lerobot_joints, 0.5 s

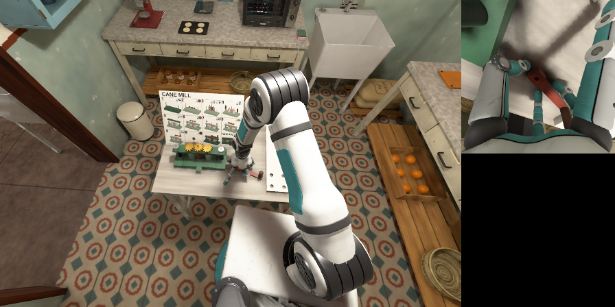R joints -32 56 109 -1 15 135, 451 241 -3, 0 -1 -100, -22 -98 1, 56, tips 0 -35 147, 113 -37 129, 22 30 146, -21 29 147, -111 -36 131. Torso joints 869. Base. Camera 8 203 926, 49 10 -87, 20 -98 0
{"j1.pos": -31.6, "j2.pos": 55.9, "j3.pos": 108.9, "j4.pos": -0.6, "j5.pos": 15.4, "j6.pos": 134.8, "grip.pos": 35, "thumb_x.pos": 0.0, "thumb_y.pos": -34.9, "thumb_z.pos": 146.6, "index_x.pos": 112.9, "index_y.pos": -36.5, "index_z.pos": 129.2, "middle_x.pos": 21.9, "middle_y.pos": 30.2, "middle_z.pos": 146.2, "ring_x.pos": -20.8, "ring_y.pos": 28.8, "ring_z.pos": 146.6, "little_x.pos": -111.3, "little_y.pos": -36.1, "little_z.pos": 130.7, "t1.pos": 868.8, "forward.pos": 0.0, "left.pos": 0.0, "turn_left.pos": 0.0}

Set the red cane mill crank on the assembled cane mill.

{"j1.pos": -31.6, "j2.pos": 56.2, "j3.pos": 108.7, "j4.pos": -0.6, "j5.pos": 15.0, "j6.pos": 134.8, "grip.pos": 25, "thumb_x.pos": 0.0, "thumb_y.pos": -25.3, "thumb_z.pos": 146.6, "index_x.pos": 112.9, "index_y.pos": -36.4, "index_z.pos": 129.3, "middle_x.pos": 18.7, "middle_y.pos": 25.5, "middle_z.pos": 146.2, "ring_x.pos": -15.3, "ring_y.pos": 21.4, "ring_z.pos": 146.6, "little_x.pos": -113.3, "little_y.pos": -37.2, "little_z.pos": 128.6, "t1.pos": 868.8, "forward.pos": -0.1, "left.pos": 0.1, "turn_left.pos": 0.0}
